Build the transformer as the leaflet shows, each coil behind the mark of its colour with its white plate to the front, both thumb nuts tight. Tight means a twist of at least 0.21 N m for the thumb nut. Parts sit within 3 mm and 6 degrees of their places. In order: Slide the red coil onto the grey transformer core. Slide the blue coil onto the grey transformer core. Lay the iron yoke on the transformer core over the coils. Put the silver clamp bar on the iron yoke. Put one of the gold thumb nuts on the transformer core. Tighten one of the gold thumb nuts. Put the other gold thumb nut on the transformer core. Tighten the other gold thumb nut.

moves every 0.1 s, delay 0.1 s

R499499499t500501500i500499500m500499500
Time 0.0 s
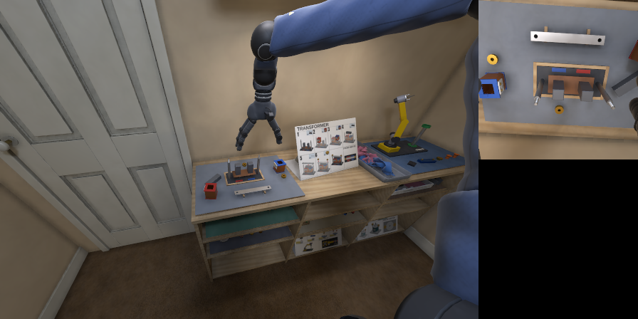C536 R521589396500600499403500478152t500408677i515590678m485590678e614478343

R493502497t500509500i500491500m500491500
R483507495501502500500t500512500i500488500m500488500
R471514492501503500500t500511500i500489500m500489500
R461522489500504500500t500509499i500490499m500490499e473508520
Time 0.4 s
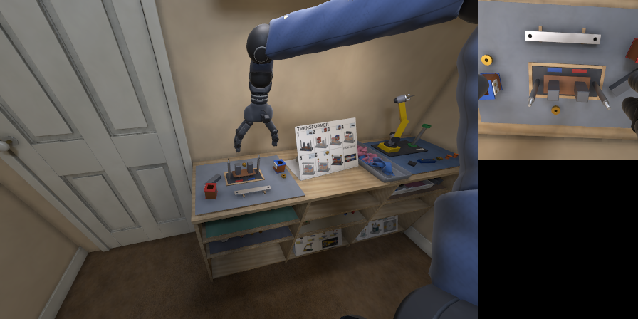C536 R517591395500600500402500480139t500418677i515580679m485580679e612479345

R454528488500505500500t500507500i500489500m500489500e467510523
R451532487500506500500t500506500i500489500m500489500e463515526
R451534487500507501500t500506500i500489500m500489500e462519526
R452534488501507501500t500507500i500489500m500489500e463520525
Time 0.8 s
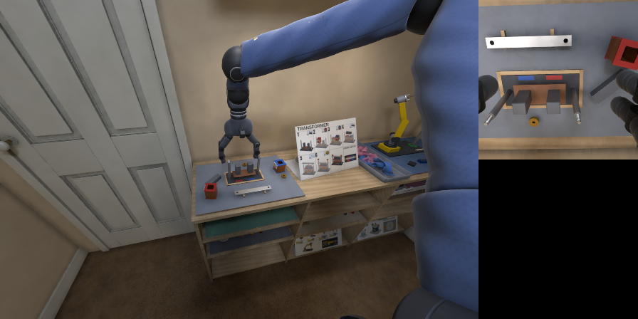C536 R497604390501600500401501488118t500427677i515568678m485568678e597483354

R453536488501506501500t500507500i500489500m500489500e461523525
R454538488500506501500t500508500i500489500m500489500e461524523
R458537488500506501500t500508500i500489500m500489500
R462536490501505501500t500509500i500490500m500490500
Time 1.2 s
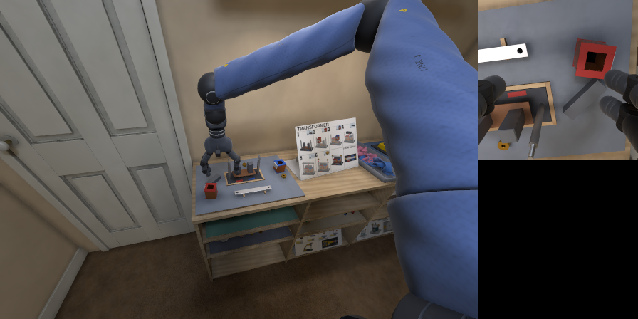C537 R475623385501600500400501499094t500437677i515553678m485553678e573494366

R470530492501504501500t500509500i500495500m500495500
R480522494500503501500t500509500i500496500m500496500
R489512496t500509500
R495504498t500499500
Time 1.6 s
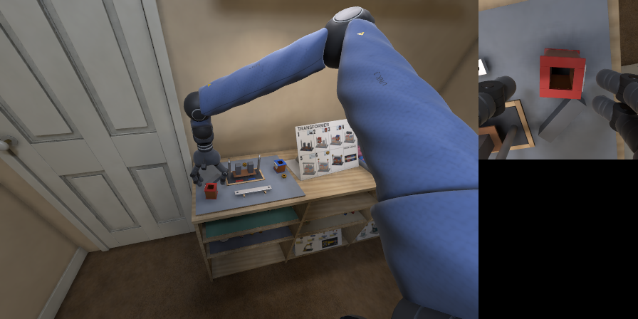C537 R466633382501600500400501503077t500447677i515547678m485547678e564501370

Rt500505499i500493499m500493499
Ri500500499m500500499
Rt500508499i500495499m500495499
Rt500502500i500503500m500503500
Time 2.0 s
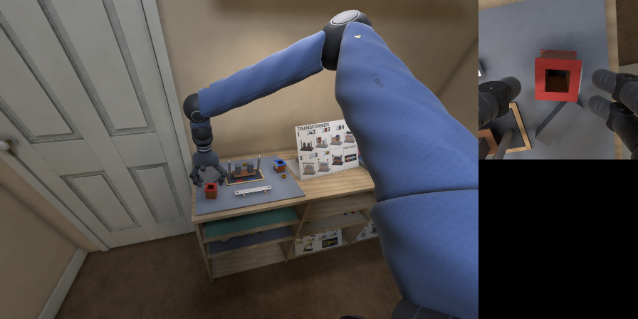C536 R466634382500600500400500503070t500451676i515544678m485544678e564502371

hold
R499498498e499497499
Re499498499
hold
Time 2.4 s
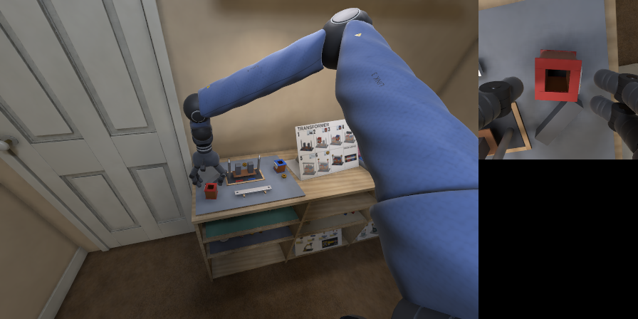C537 R466633382500600500400500503071t500452676i515546678m485546678e564501370

hold
hold
R500506499
R501514499
R501517499
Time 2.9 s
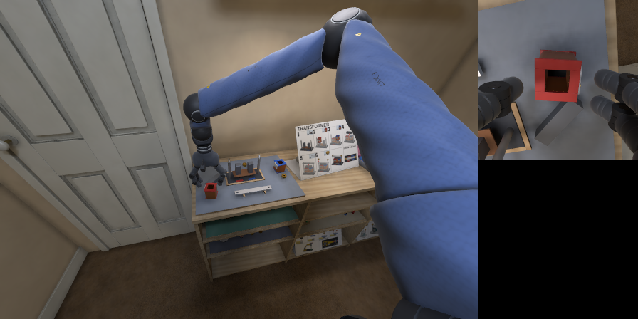C536 R466634382500600500400500503071t500452676i515546678m485546678e563501371

R500516499
R500513499
R500510499
R499504499
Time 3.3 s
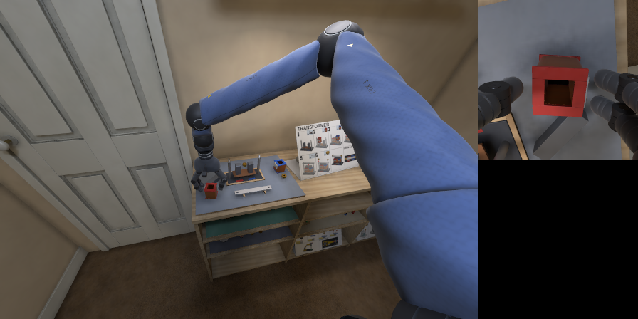C537 R466642382500600500400500503071t500452676i515546678m485546678e563507373

hold
hold
hold
Rt500508500i500492500m500492500
Rt500512500i500488500m500488500
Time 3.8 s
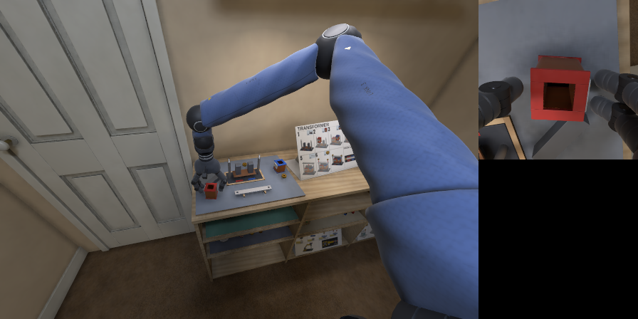C537 R466643382500600500400500503071t500452676i515546678m485546678e563507373

Rt500512500i500488500m500488500
Rt500501500i500499500m500499500
Rt500504499i500497500m500497500
Rt500514496i500490498m500490498
Rt500523493i500483496m500482496
Ri500483496
Rt500524493i500480495m500480495
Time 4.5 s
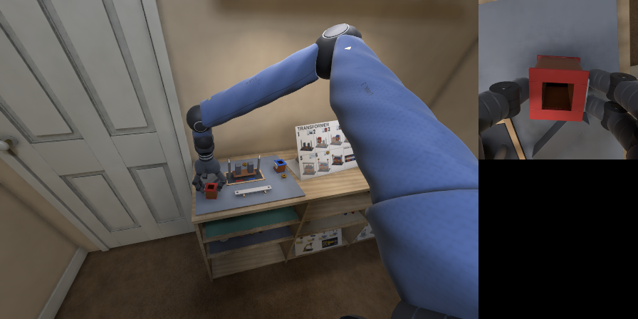C537 R466643382500600500400500503050t500464676i515537678m485537678e563507373

R499498499501500500500
R502493498501498500500m500480495
R506485496500494500500e507488495
R516476496500485500500
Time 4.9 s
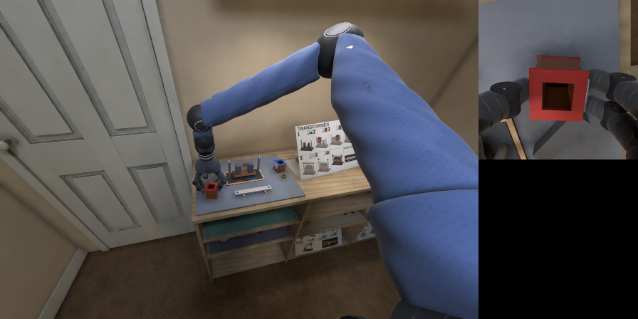C537 R468641381500600500400500499050t500464676i515537678m485537678e564505372

R529469497500473499500
R539466501500464499500e537472482
R541468506500460499500e537472480
R539471511500458499500e534475480
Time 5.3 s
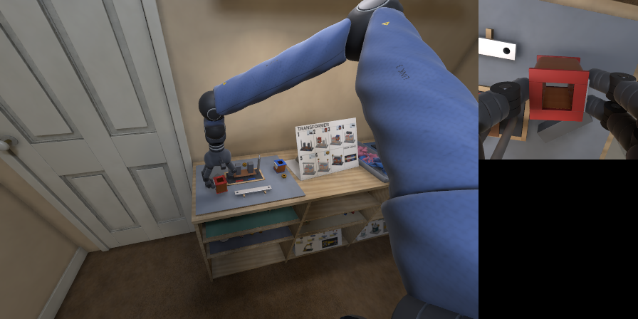C537 R480630382500600501409500459050t500464676i515537678m485537678e575496367

R536473516500459499500e529478481
R533475521500460499500e524481483
R527479526500461499500e513482485
R523483532500461499500e503480486
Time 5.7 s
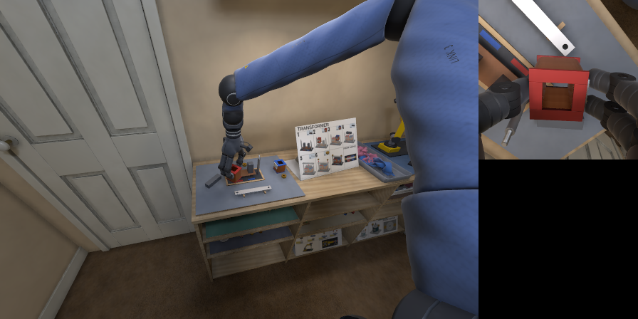C536 R496620390499600500450500413050t500464676i515537678m485537678e588486358

R515488538500461499500e491485492
R504495544501462499500e480494501
R496501541501468499500e479505509
R492503530501478500500e487515514
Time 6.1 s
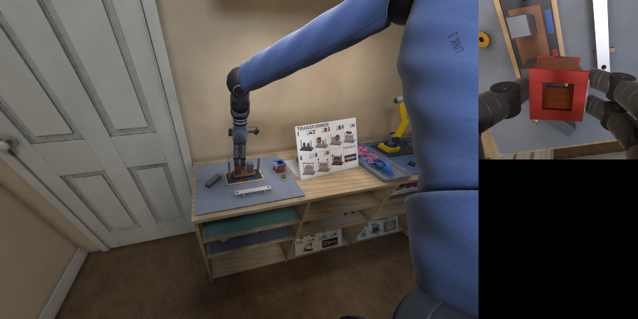C536 R500617410500600499510499401050t500464676i515536678m485537678e583480356

R494502516501487500500e495515512
R497500505
hold
hold
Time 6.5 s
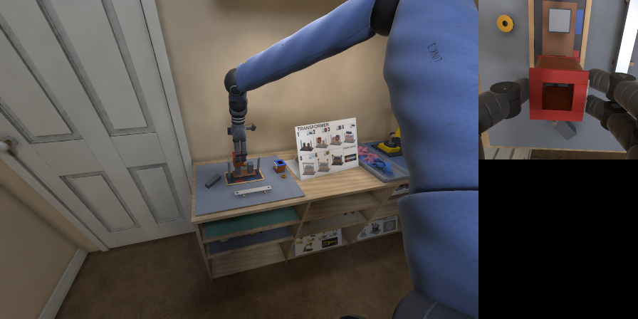C537 R499618415500600500522500402050t500464676i515536678m485537678e582483358

hold
hold
R498499500e500507504
R498500501500499500500e501512507
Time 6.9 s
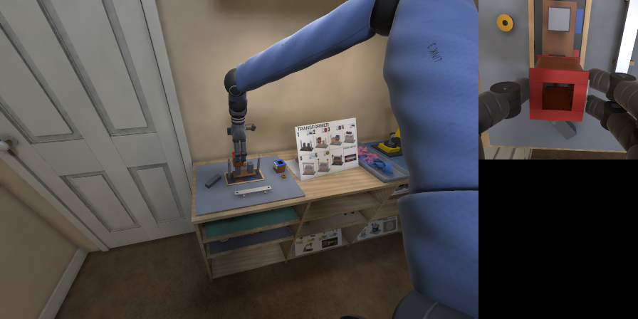C537 R498618415500600500521500402050t500464676i515536678m485537678e582483358

R498502500e502514508
R499503499e503515508
R500504499e504516508
R500504499e504516508
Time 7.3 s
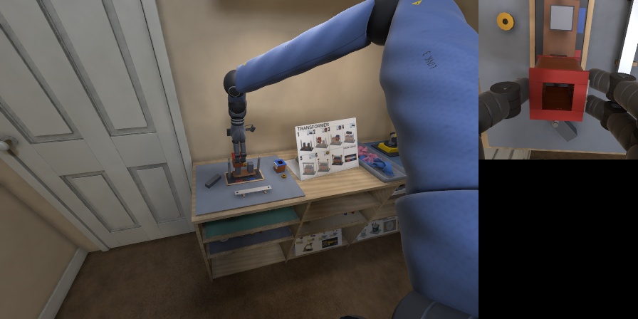C537 R498620415500600500522500403050t500464676i515536678m485537678e584488361

R499505499e503516509
R499509499e503519510
R499516499e505526512
R499522499e506532514
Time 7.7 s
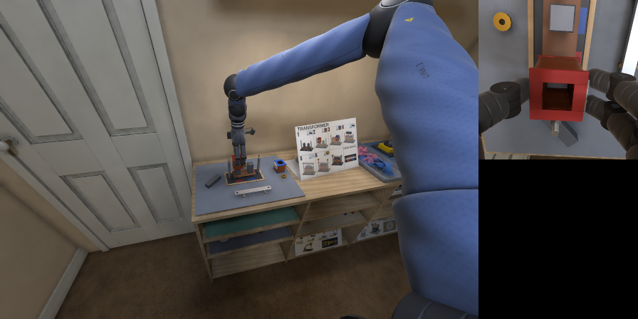C537 R498624415500600500522500403050t500464676i515537678m485537678e586494364

R499523499e503527512
R499520499
R499514498
R499508498
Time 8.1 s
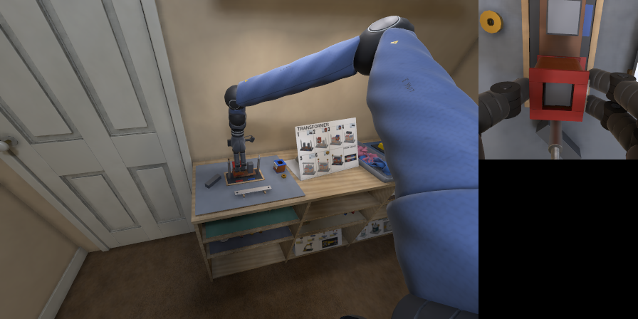C537 R498635415500600500522500403050t500464676i515537678m485537678e587504368

hold
R499499499
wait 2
R499498499
hold
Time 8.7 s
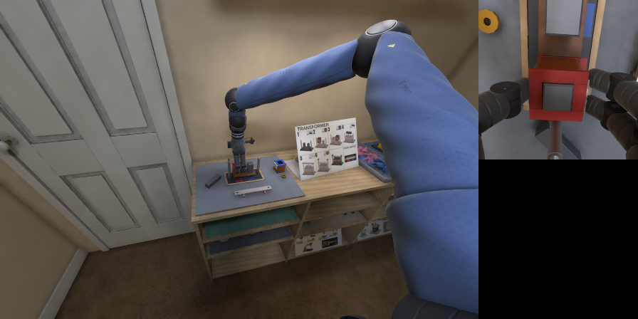C537 R498636415500600500522500403050t500464676i515536678m485537678e587506369

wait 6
Rt500516496i500486497m500486497
R499499499t500505499i500496499m500496499
Rt500499500i500501500m500501500
Rt500498500i500502500m500502500
Rt500497500i500503500m500503500
Rt500496500i500504500m500504500
Rt500493500i500506500m500506500
Ri500504500m500504500
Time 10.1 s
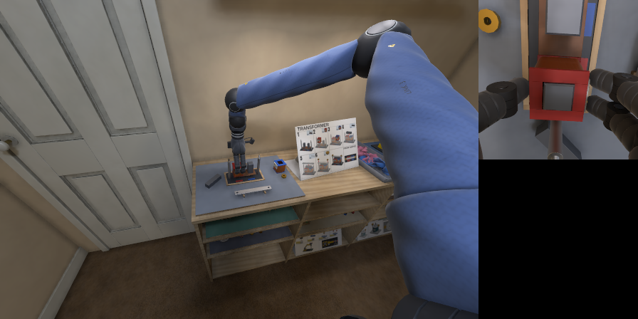C537 R498636415500600500522500403061t500458676i515542678m485542678e587506369

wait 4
Rt500500501
R500498499
R500495499
R499485498
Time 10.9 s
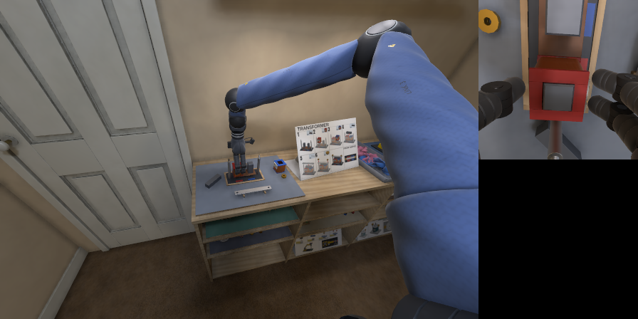C537 R498636415500600500522500403067t500454677i515544678m485544678e587506369

R501474499500502500500
R510465501500509499500
R522460505500518499500
R535463509500526500500e527489486
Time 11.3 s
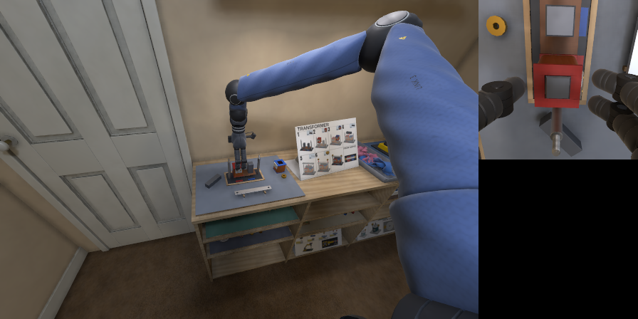C537 R500627416500600500517500401066t500454677i515544678m485544678e590501366

R547470512500531500500e534494485
R554478513499534500500e537502487
R555487513499535500500e536508489
R556497514500536499500e535513490
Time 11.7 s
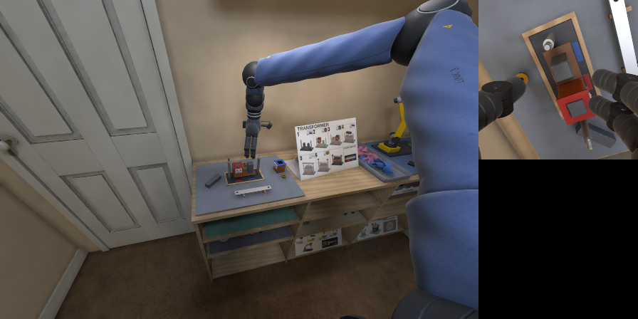C536 R519614421499600500472500404066t500454677i515544678m485544678e605498360

R555506514500536499500e533517492
R553517512500536499500e530522494
R549526511500534499500e526526497
R540533509500530499500e521529500
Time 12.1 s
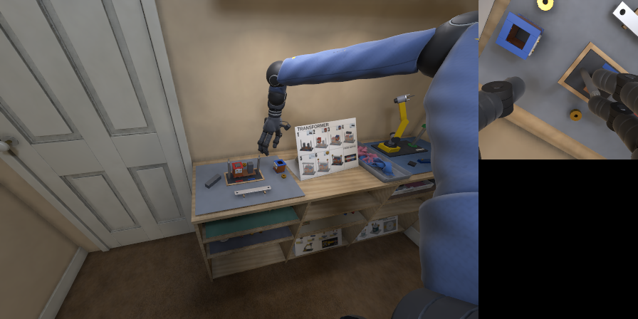C536 R543616428499600500426499433066t500454677i515544678m485544678e621505355

R530534507501525499500e516527502
R519529504501518499500e510523503
R510520502501512500500e505516503
R503509500
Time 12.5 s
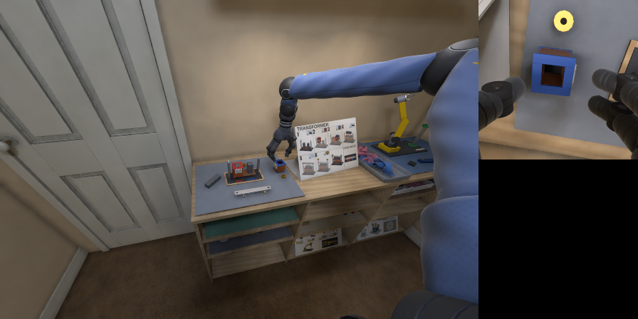C537 R557631431500600499406500466066t500454677i515544678m485544678e628516355

hold
hold
R499498499500500499500
hold
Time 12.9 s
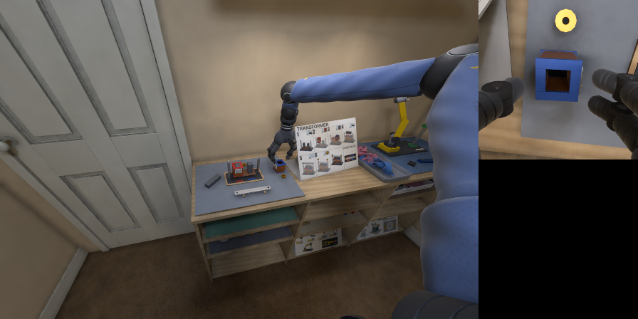C537 R558634432500600500405500470066t500454677i515544678m485544678e629517355

R499499499500500500500
R500501498
R499507498
R498513498
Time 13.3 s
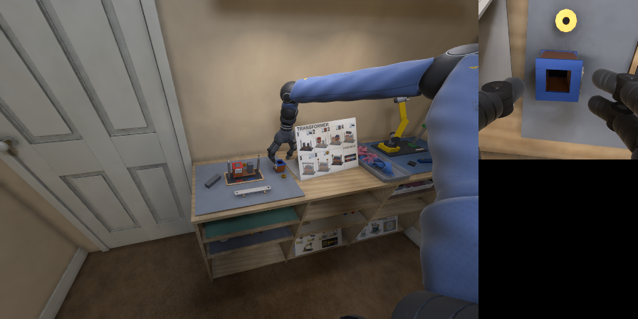C537 R558634432500600500405500470066t500454677i515544678m485544678e629517355

R498515499500499501500
R499514499
R500512498
R499508498
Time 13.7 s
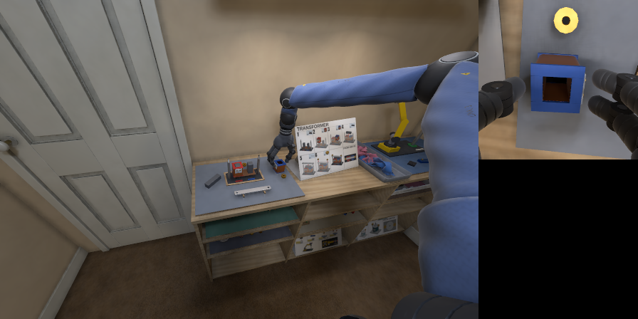C537 R558641432499600499405499469066t500454677i515544678m485544678e629521357

R499503499
R499500499
hold
hold
Rt500505500i500495501m500495501
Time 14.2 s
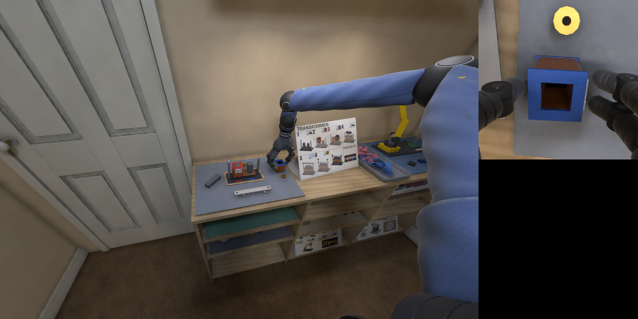C537 R558644432499600500405499469066t500454677i515544678m485544678e629523357

Rt500512500i500488501m500488501
Rt500512500i500488500m500488500
Rt500504499i500497499m500497499
Rt500511497i500493498m500493498
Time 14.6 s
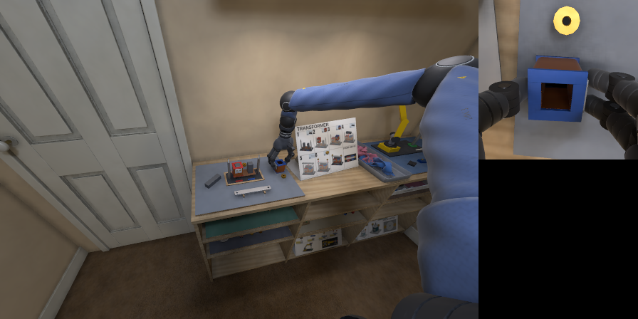C537 R558644432499600500405499469052t500461677i515536679m485537679e629523357

Rt500521494i500486496m500486496
Rt500525492i500481495m500481495
R499497499501500499500
R498495499t500525492i500480495m500480495
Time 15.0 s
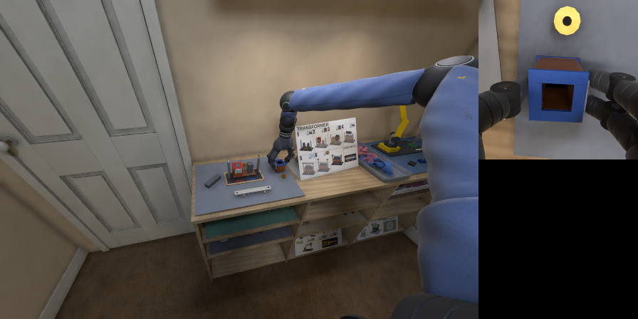C537 R558644432500600500405499469050t500464676i515536678m485536678e629523357

R497487502500498500500
R494478505500495500500e491489502
R486468510500488500500e482481505
R478459512500482499500
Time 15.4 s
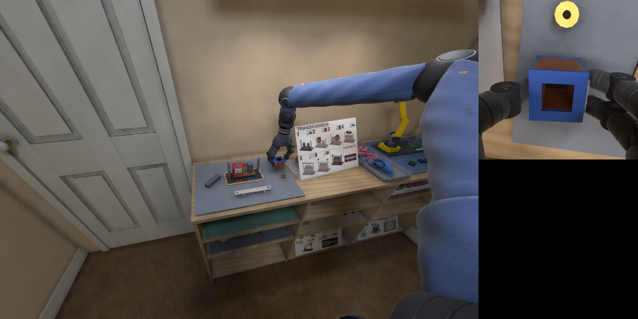C537 R556638433500600500407500464050t500464676i515536678m485536678e627520357

R472453512500477499500
R469451511500473500500
R468451508500471500500e467471504
R465451505500470499500e465469502
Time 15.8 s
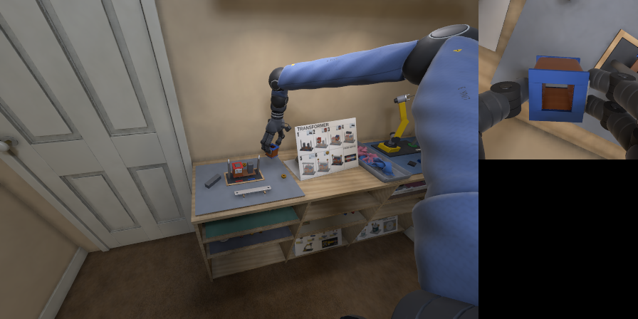C537 R544619439500600500427500432050t500464676i515536678m485536678e617509359

R463454500501470499500e465472502
R460458496500470500500e467474501
R460471488500472500500e472480501
R462486480500474500500e480488501
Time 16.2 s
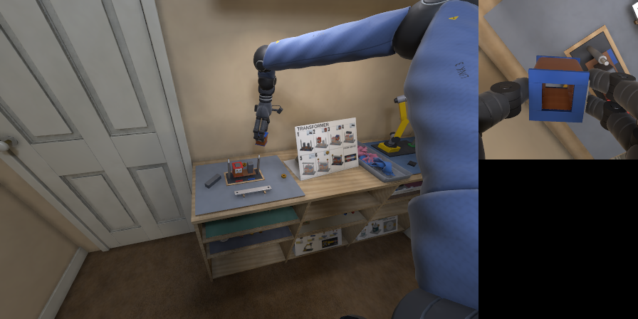C537 R528601439500600500464500407050t500464676i515536678m485536678e602495359

R470508472500475500500e491499502
R478524468500475500500e500507504
R487535469500477500500e505512505
R492535473500480500500e506513505
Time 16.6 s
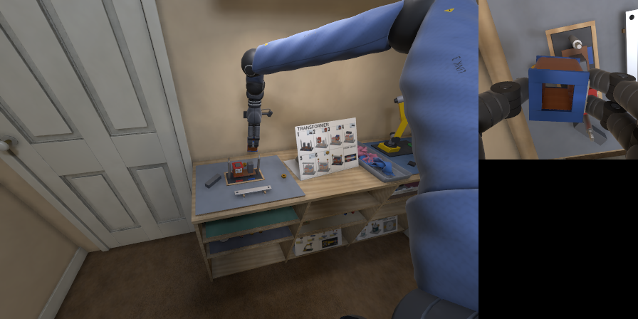C537 R516607427501600501502501400050t500464676i515536678m485536678e598492359

R496528479500485501500e506513505
R498517486499491501500e505510504
R499507492e502506503
R499500497500499500500
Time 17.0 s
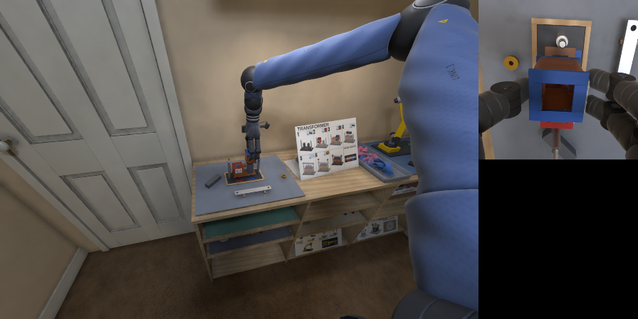C537 R515618419500600500521500402050t500464676i515536678m485536678e600496360

hold
hold
R500499499499500500500
R500500498498499500500
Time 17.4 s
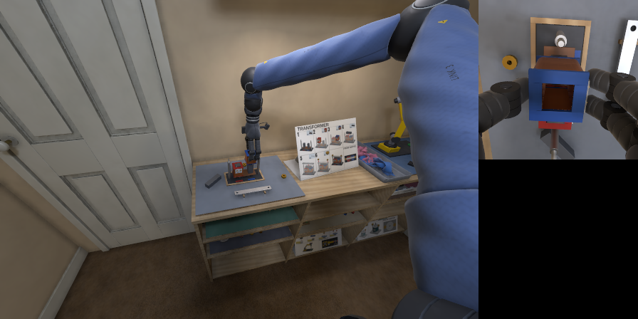C537 R515619419500600500522500402050t500464676i515536678m485536678e600496360

R499502498
R499503499499500500500
R499503499
R499504498
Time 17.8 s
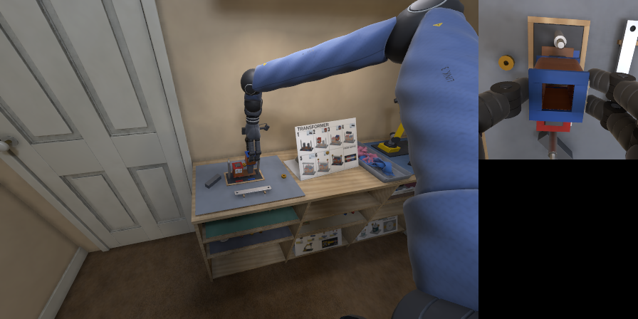C537 R515620419500600498523498403050t500464676i515536678m485536678e599497361

R499506498
R500509499
R500516499
R499522499
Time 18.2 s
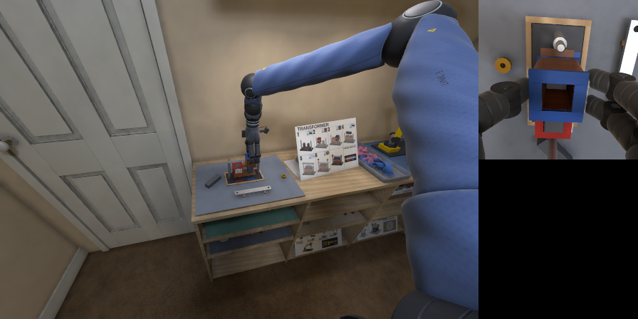C537 R515626419500600498522498403050t500464676i515536678m485536678e599500363

R499523499e502522509
R499520499e507527509
R499514498e505522507
R499507499
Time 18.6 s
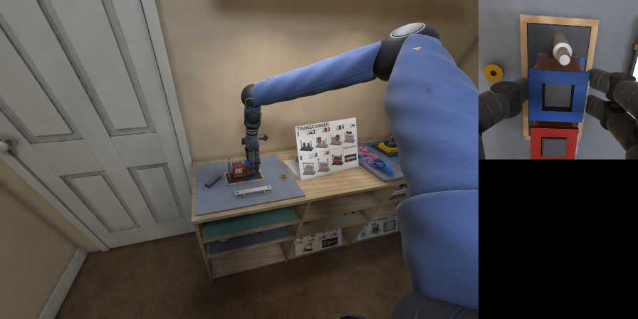C537 R515635419500600498523498403050t500464676i515536678m485536678e600507366

R499501498
hold
R500499499
hold
Rt500518495i500484496m500484496
